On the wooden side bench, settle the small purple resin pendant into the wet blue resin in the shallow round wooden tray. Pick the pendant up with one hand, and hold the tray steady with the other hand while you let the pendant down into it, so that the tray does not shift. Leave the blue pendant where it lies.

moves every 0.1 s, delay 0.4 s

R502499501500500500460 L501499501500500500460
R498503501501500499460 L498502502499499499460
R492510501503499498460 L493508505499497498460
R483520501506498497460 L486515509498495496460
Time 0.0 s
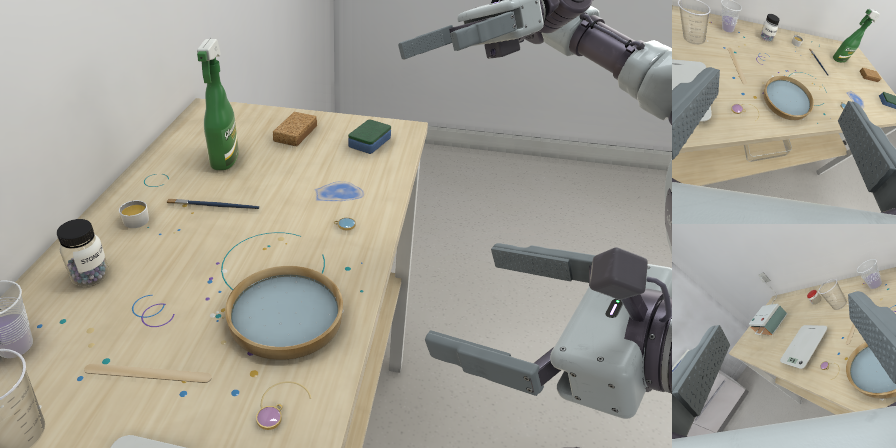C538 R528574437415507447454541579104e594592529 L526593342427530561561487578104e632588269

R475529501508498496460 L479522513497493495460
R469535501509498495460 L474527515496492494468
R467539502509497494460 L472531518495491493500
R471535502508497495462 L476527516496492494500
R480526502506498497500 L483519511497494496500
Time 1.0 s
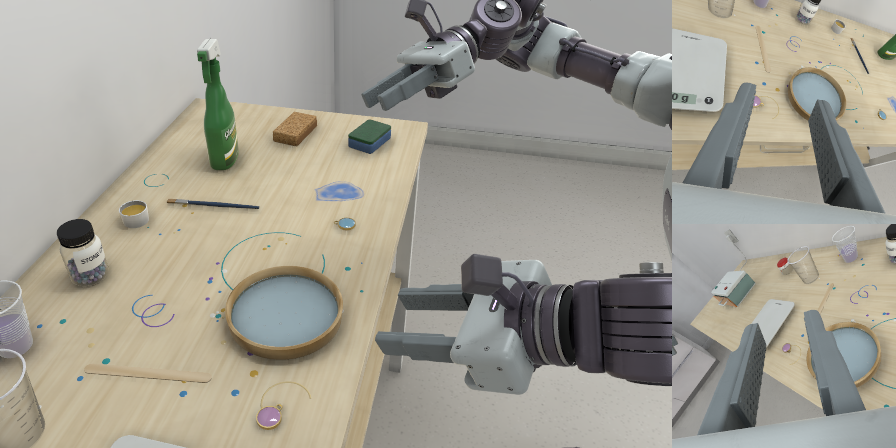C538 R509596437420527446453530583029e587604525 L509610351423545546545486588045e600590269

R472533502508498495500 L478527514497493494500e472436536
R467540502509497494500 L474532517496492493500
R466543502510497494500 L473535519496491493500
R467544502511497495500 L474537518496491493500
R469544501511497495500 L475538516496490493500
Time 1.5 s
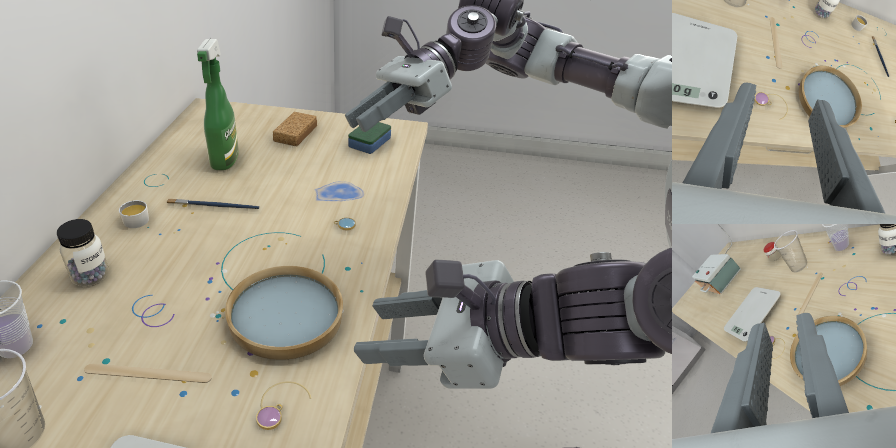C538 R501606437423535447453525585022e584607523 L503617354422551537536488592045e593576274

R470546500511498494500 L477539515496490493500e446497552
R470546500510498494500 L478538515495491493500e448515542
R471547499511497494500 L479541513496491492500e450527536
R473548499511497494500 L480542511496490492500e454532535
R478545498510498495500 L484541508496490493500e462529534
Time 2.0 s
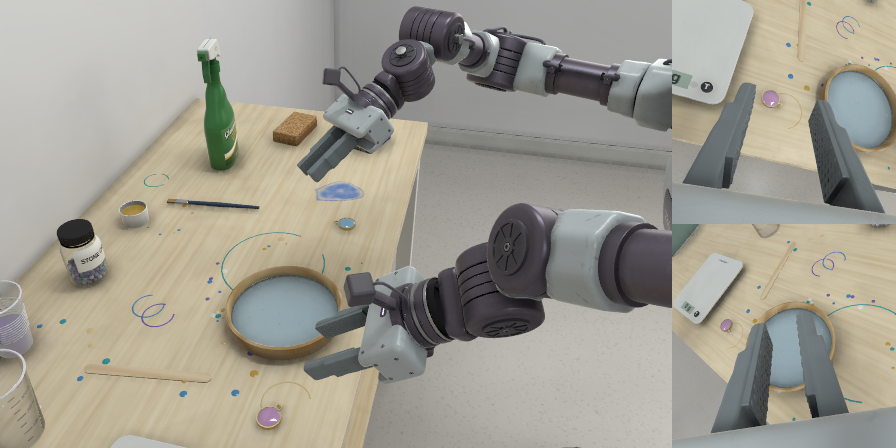C538 R484628437431552450450515585022e576611514 L489636363425562521520490598045e569553300

R483542498510498495500 L489537506496492494500e470523535
R489533498508498496500 L493529504496493496500e478517528
R493525499507499497500 L497522502497494496500e482520518
R497516499504500498500 L499515500498496497500e488517510
R499510499503500499500 L500509500499498498500e493511506
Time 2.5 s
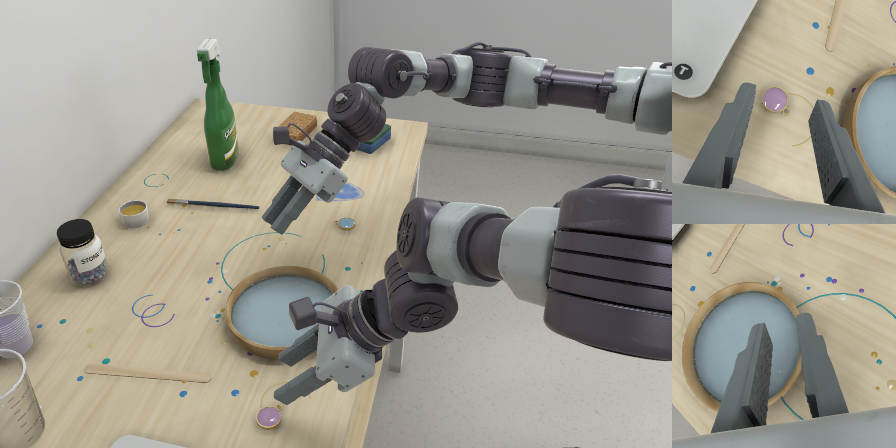C538 R470652437439567458447505585022e566612500 L479657369432573505503496600045e547565319

L501504500
R501501501
R501499501500500500500
hold
hold
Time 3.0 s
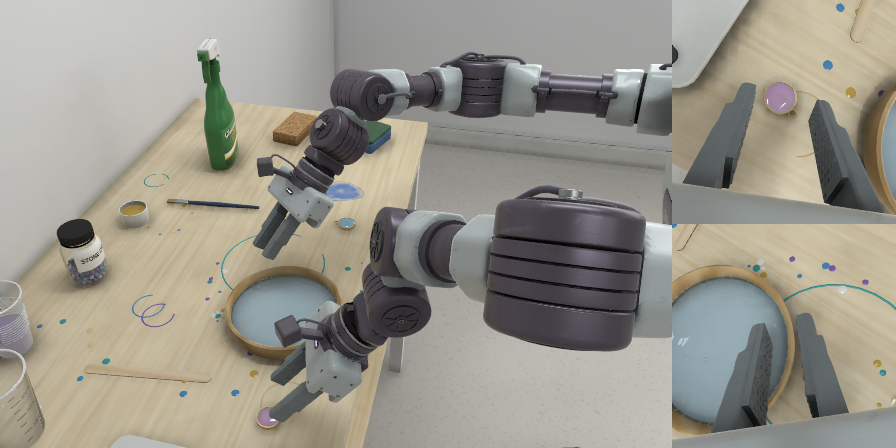C538 R466662436443573462445501584022e562613491 L477666370436577497495500600045e539572327

hold
hold
R503498501 L502498501
R504498501 L503497501
hold
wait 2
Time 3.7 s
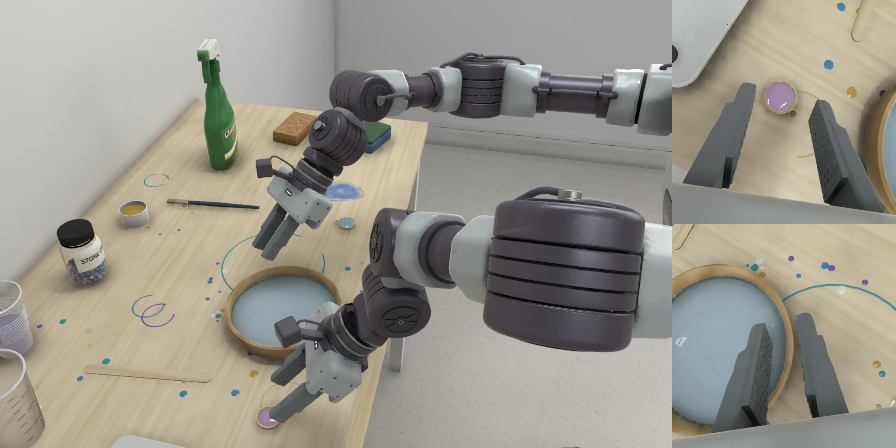C538 R466663436443574463445500584022e561613491 L477667370436577497495500600045e539572327

R497504497 L495505500
R492509494 L489510500
R490514492 L487515500
R491516493 L489517500
R496514496 L494515500
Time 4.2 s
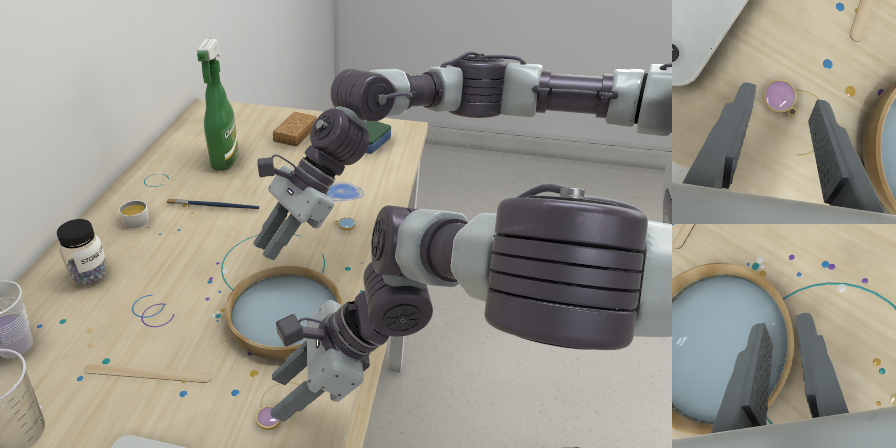C538 R467662436443574463445500584022e562613491 L477666370436577497495500600045e539572327

R499511498 L498511501
R502506500 L500506501
R502504500 L501503501
L501501500
hold
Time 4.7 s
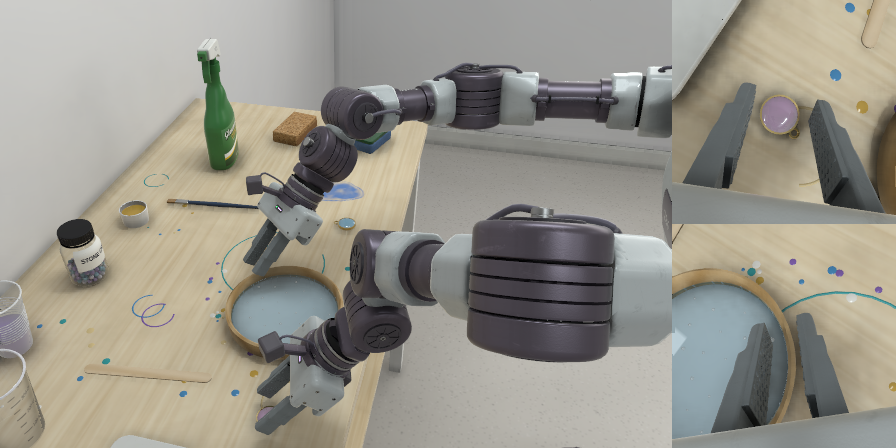C538 R462669433444574463445500584022e559615485 L472673370436577497495500600045e537577329

hold
hold
L502498501500500500483
hold
hold
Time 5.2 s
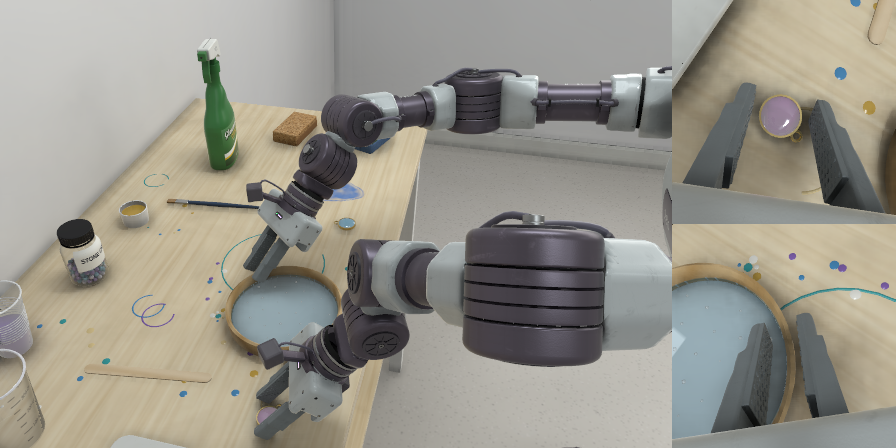C538 R462672433443574463445500584022e559616484 L471676370436577497495500600045e536579329

hold
L501499500500500501492
hold
L502498501
L502494501
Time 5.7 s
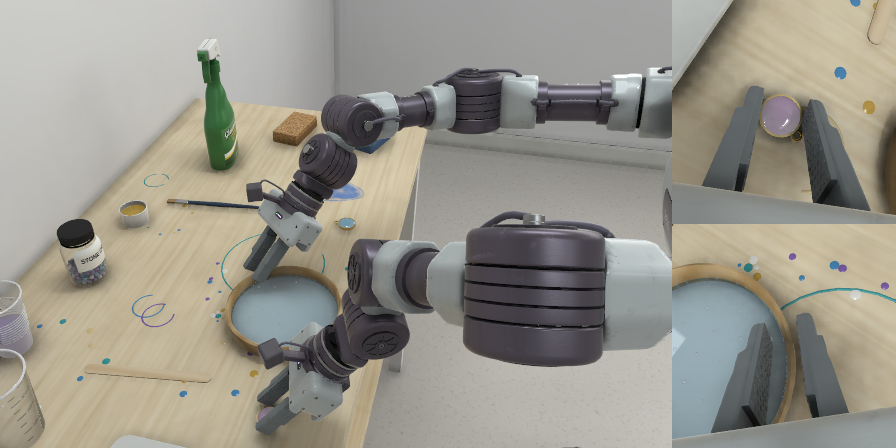C538 R462671433443574463445500584022e559616484 L471676370436577497495500600033e536579329

L501487502e500497502
L501479506e501495502
L502473509e502493503
L502477511e500497505
L502483511499499500500e498501505
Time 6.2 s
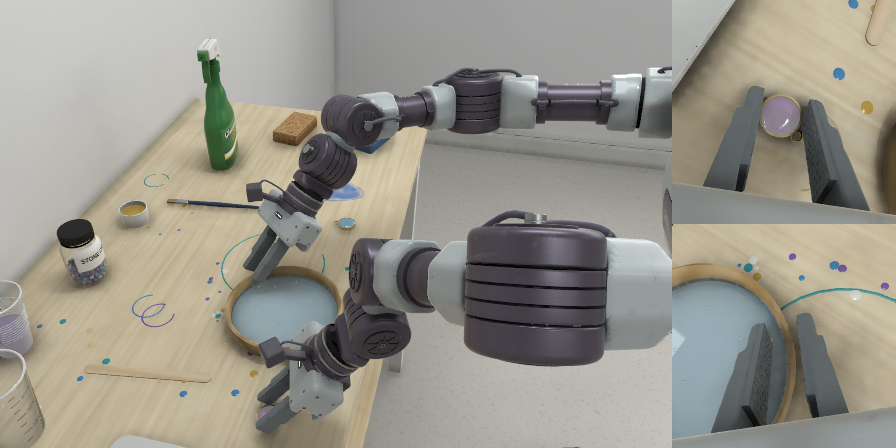C538 R462672433443574463445500584022e559616484 L471675370435576497495500600033e536578329

L501493507
L501497504
hold
hold
hold
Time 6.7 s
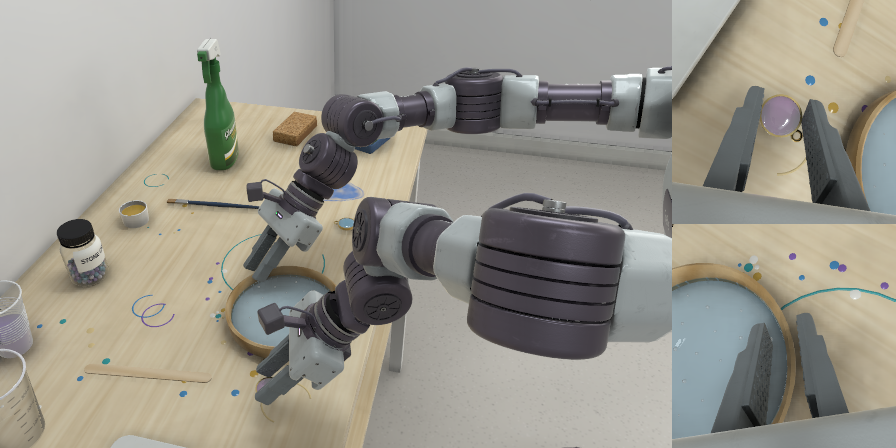C538 R462671433443573463445500584022e559616484 L472665373436576497495500600033e537576329

hold
L501498500
R502498501e498501497 Le501505499
Re498503497 Le502507499
Re498506497 Le503508499
Re498506496 L501497501500500500500e504508500
Re498507496 Le504510500
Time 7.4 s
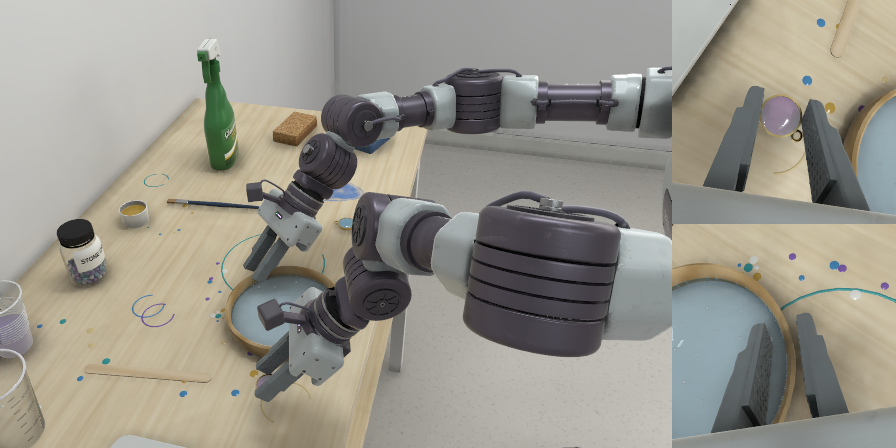C538 R462672433443574463445500584022e559616484 L472665374436576496495500600033e537576330

Re498507496 Le505510500
Re498508495 Le505511500
Re498509495 Le505512500
Re498508494 Le505512500
Re498507494 Le505511501
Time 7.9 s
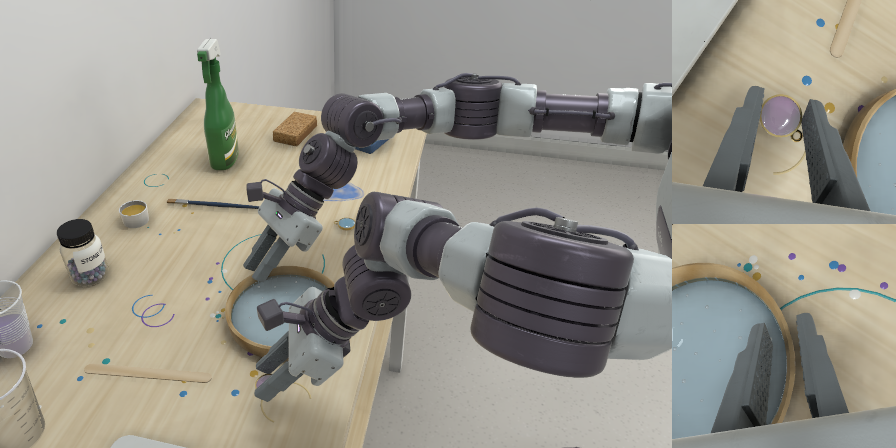C538 R462671433443573463445500584022e559619485 L472665374436577497495500600033e539579329

Re498507494 Le505511501
Re498507494 L502499501e504511501
Re498506494 Le503510501
R502500501e499505494 Le502509502
Re499504494 L501500500e502508502
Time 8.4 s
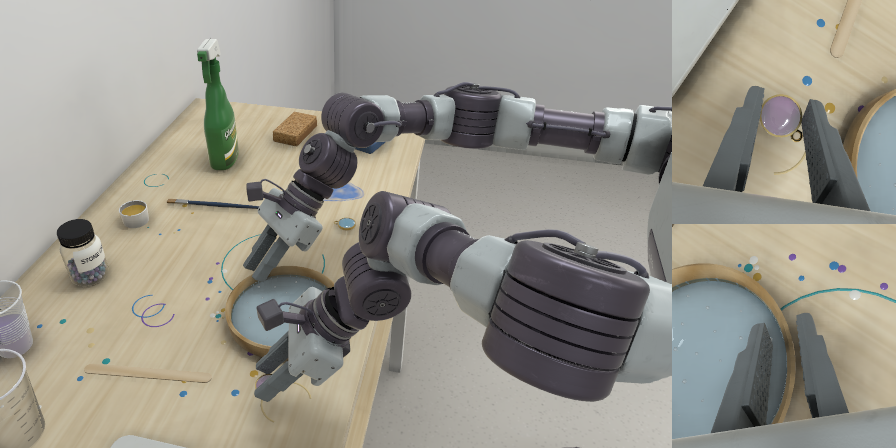C538 R462671433443574463445500584022e559623484 L472665374436577497495500600033e542584328

hold
hold
L501499501
hold
hold
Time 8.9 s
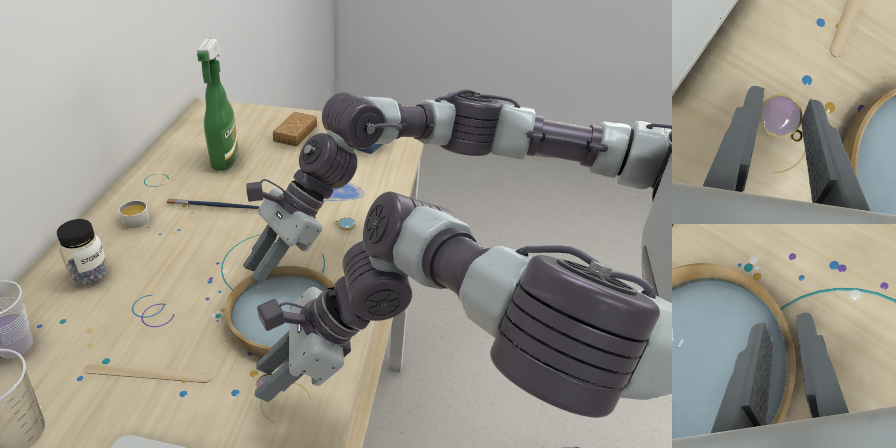C538 R462671433443574463445500584022e558626483 L472665374436577496495500600033e545588327

hold
R501501500500500500485 L502498506500504500500
L503497513500508500500
R501501500 L504495521500513500500
L505495526500516500500
L505495531501518500500
R502499500500500500497 L505496534501520500500
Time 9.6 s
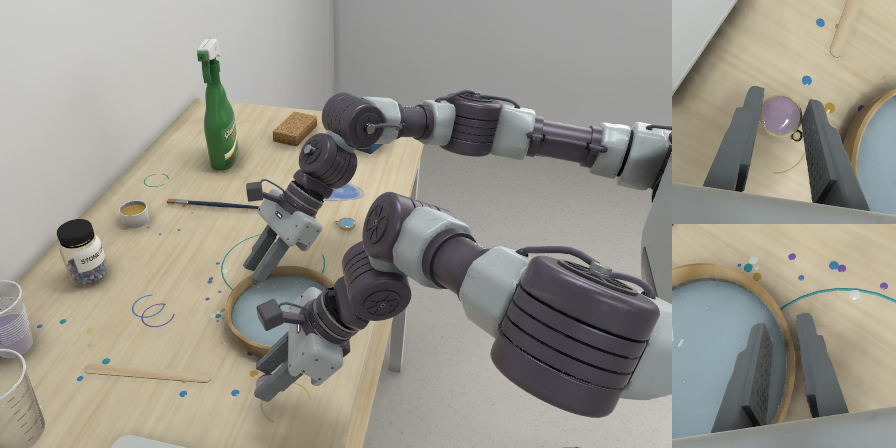C538 R462671433443574463445500584022e558626483 L472665374436577497495500600033e545588327

L506497535500521500500e496508499
L507498535500521500500e495509501
L507500534500520500500e494509502
L507501534501520500500
L507504533501520500500
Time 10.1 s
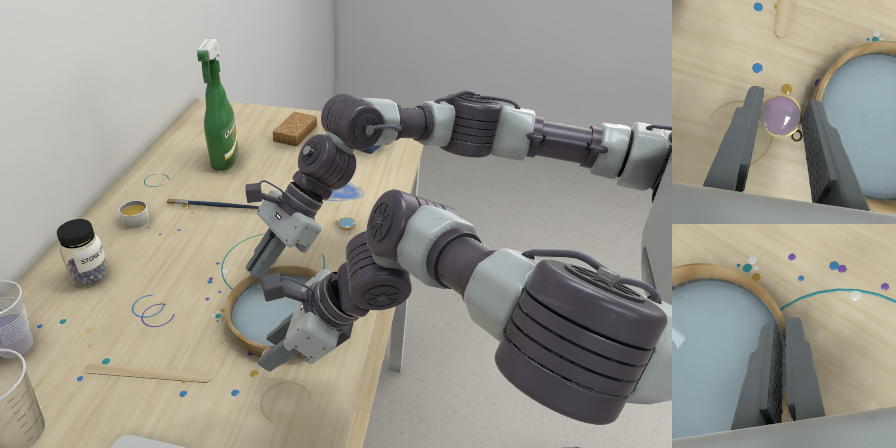C538 R462672433443574463445500584006e558626482 L473663388438577515523500597033e545588326

L507508531501520500500
L507511528501520501500
L507514523500519500500
L506515517500517500500
L505514511500513500500
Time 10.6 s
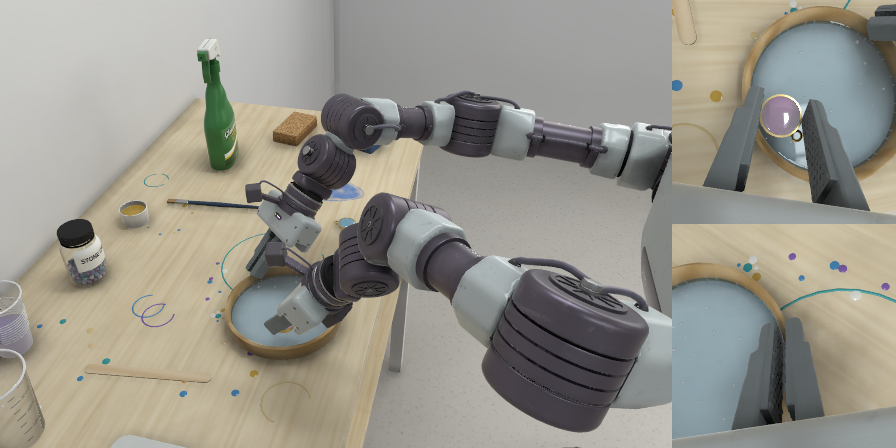C538 R462672433444574463445500584006e558626482 L476664405447577535555500583033e543592327

R502499501 L503512506501509500500
L503509503501505500500
L502506501500503500500
L502504501
L501502501
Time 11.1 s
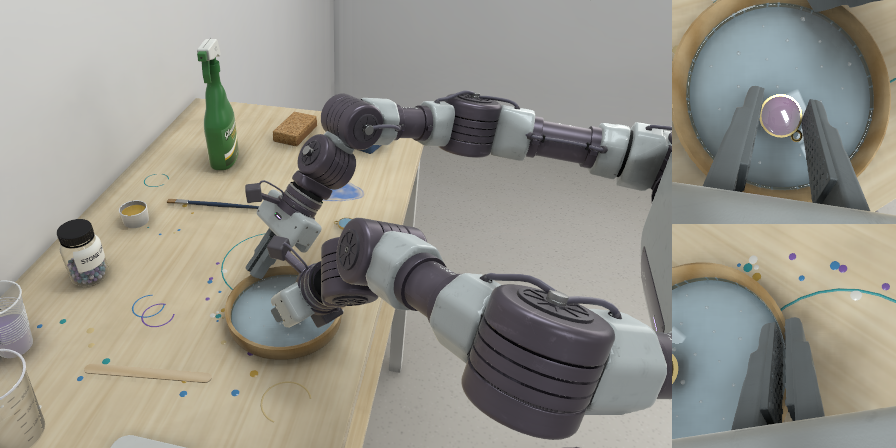C538 R462672432444574463445500584006e558626482 L478670415459577549577500564033e540597329

L501501501
hold
hold
L501501500500500500515
L501501500500500500509
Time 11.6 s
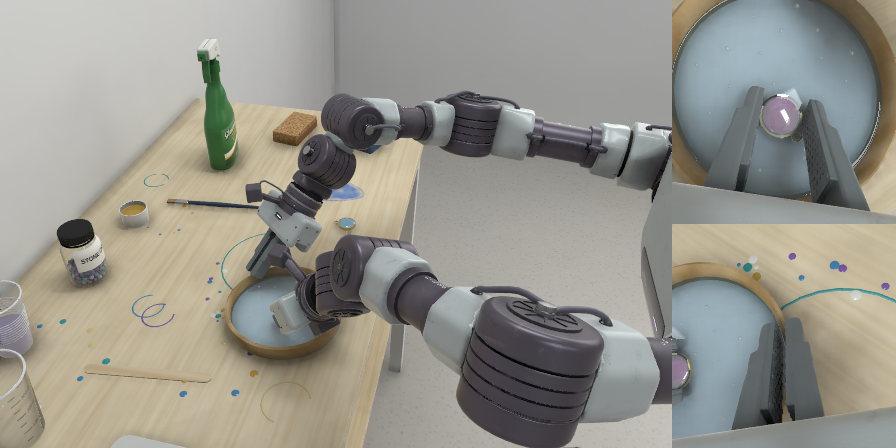C538 R462672433444574463445500584006e558626482 L479674416463577552581500558033e539600328

hold
L501499501
L501496500e498504501
L502490500
L503481496
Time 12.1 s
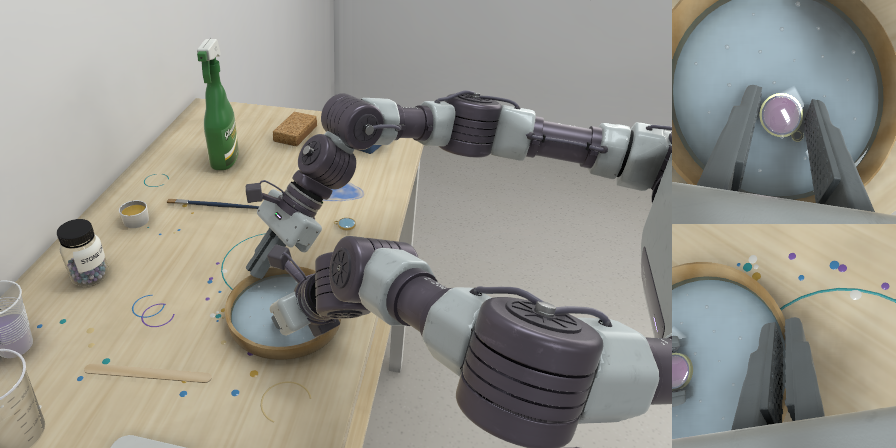C538 R462672433444574463445500584006e558626482 L479675416463577552581500558039e539600328

L506470490
L510464481
L514464473
L515470470
L513479475
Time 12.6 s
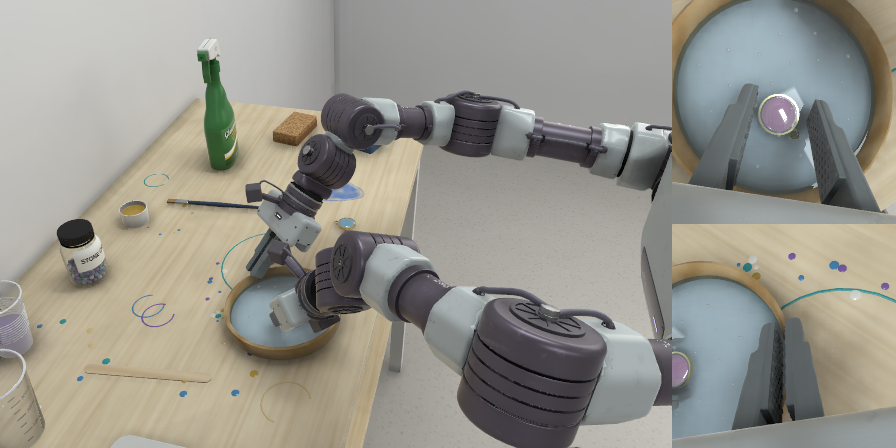C538 R462672433444574463445500584006e558626482 L479671415463577552581500558042e539599327

L509489484
L505495493
hold
L501499501
hold
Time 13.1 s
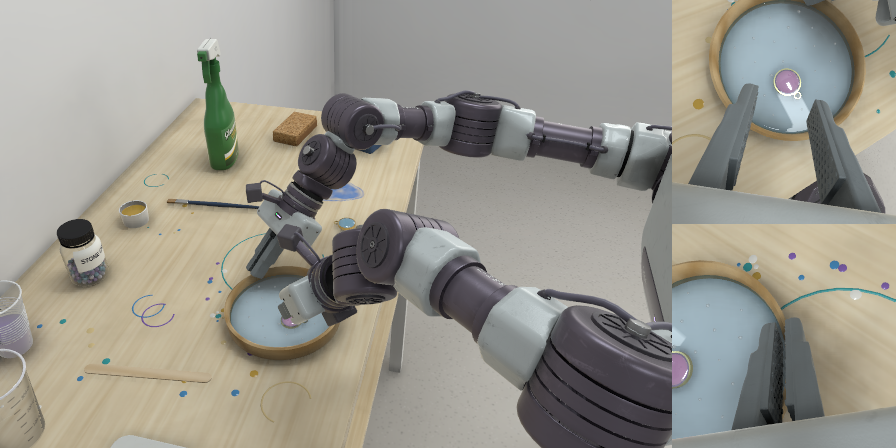C538 R462672433444574463445500584006e558626482 L485656403463576552581500558042e549591316

R501499501500500501522
hold
hold
hold
hold
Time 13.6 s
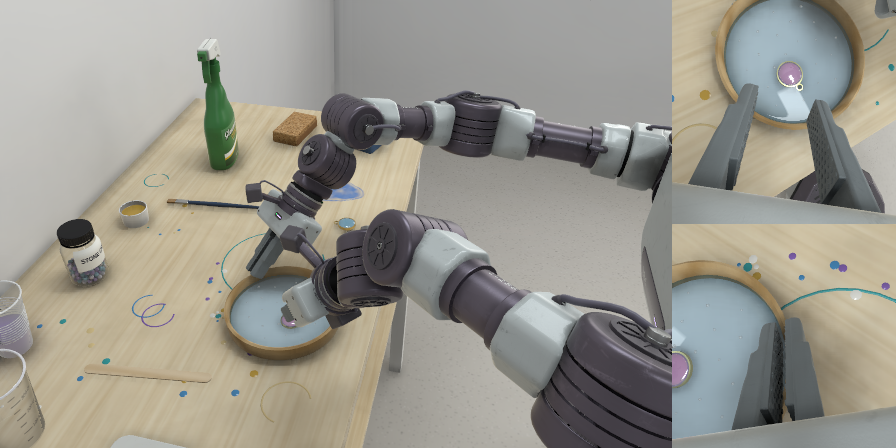C538 R462672433444574463445500584006e558626482 L485655401463577552581500558042e550591314

hold
R502498501
R503492501
R505484503
R511473509
R517467516
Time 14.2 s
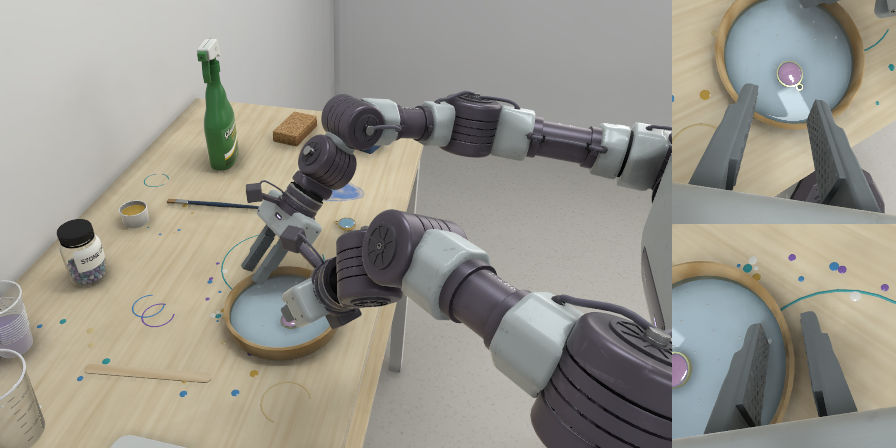C538 R462672433443573463445500583028e558626482 L485655401463577552581500558042e550591314

R522464521
R524469523
R520476520
R515485514
R509493507
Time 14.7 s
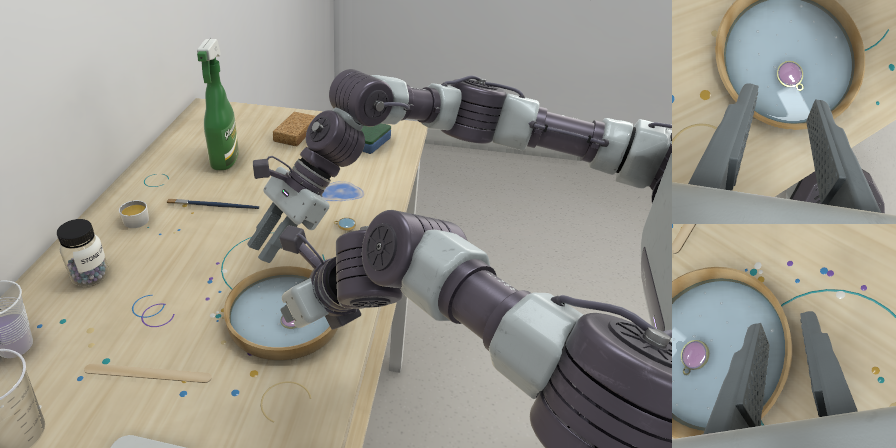C538 R466661437443573463445499584028e560622487 L485655401463577552581500558042e550591314

R504497502
hold
hold
hold
hold
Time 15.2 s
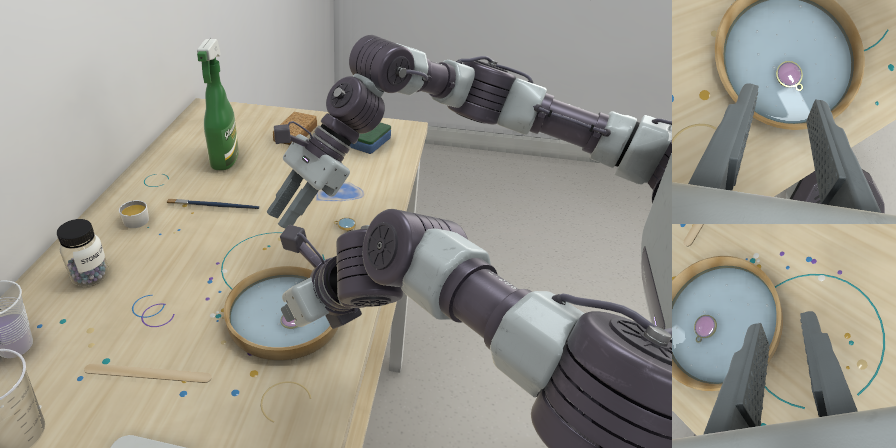C538 R473652444443573463445500584028e565617496 L485655401463577552581500558042e550591314

hold
hold
hold
hold
hold
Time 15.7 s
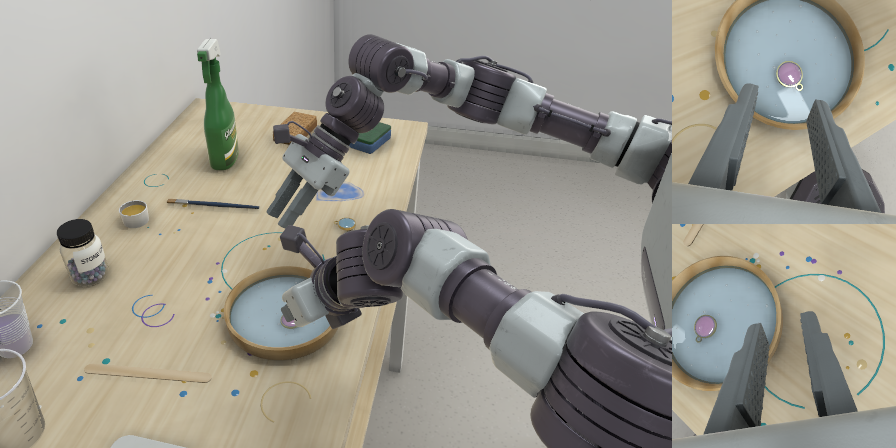C538 R473652444443573463445500584028e565617496 L485655401463577552581500558042e550591314

hold
hold
hold
hold
hold
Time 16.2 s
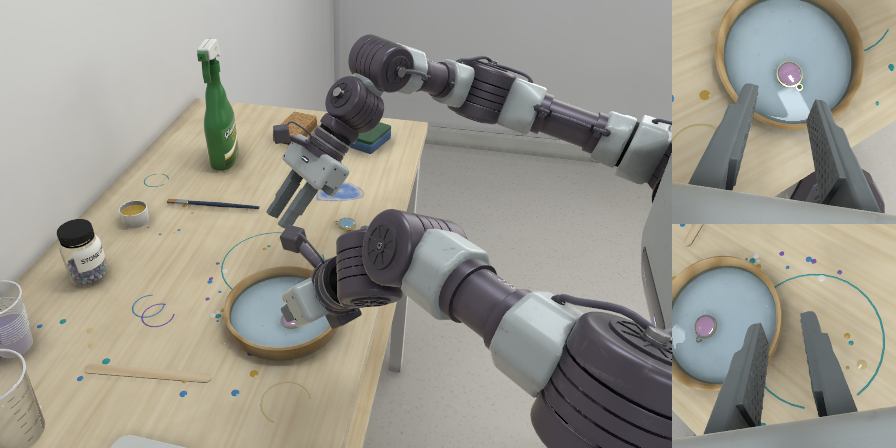C538 R473652444443573463445500584028e565617496 L485655401463577552581500558042e550591314

done
